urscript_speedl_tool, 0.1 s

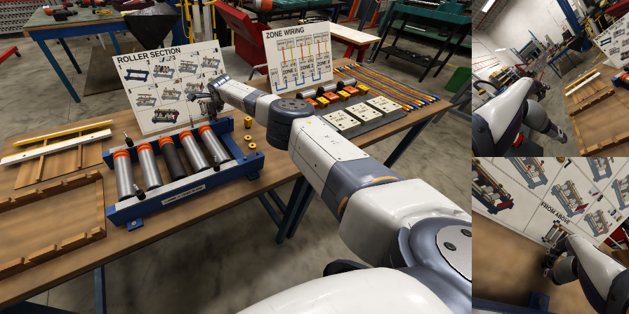R -97 524 729, -1 100 0, -32 0 95, 13, tips 15 32 124, 24 60 126, 7 60 126, -10 40 63, -21 39 57. L -530 170 89, -19 91 38, 41 42 -81, 96, tips 15 12 123, 21 -106 124, 4 -106 125, -13 -107 122, -28 -104 102. Base. Camera 544, 0 72 69, 100 0 0

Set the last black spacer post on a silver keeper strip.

speedl(in_tool([0.000, 0.000, -0.025, 0.00, 0.00, 0.00]), a=5) # right
rq_move(255) # right
set_thumb([0.000, 0.000, 0.000]) # right
set_index([0.000, 0.000, 0.000]) # right
set_middle([0.000, 0.000, 0.000]) # right
set_ring([0.000, 0.000, 0.000]) # right
set_little([0.000, 0.000, 0.000]) # right
speedl(in_tool([0.000, 0.000, 0.000, 0.00, 0.00, 0.00]), a=5) # left
rq_move(0) # left
set_thumb([0.000, 0.000, 0.000]) # left
set_index([0.000, 0.000, 0.000]) # left
set_middle([0.000, 0.000, 0.000]) # left
set_ring([0.000, 0.000, 0.000]) # left
set_little([0.000, 0.000, 0.000]) # left
set_base([0.000, 0.000, 0.00])
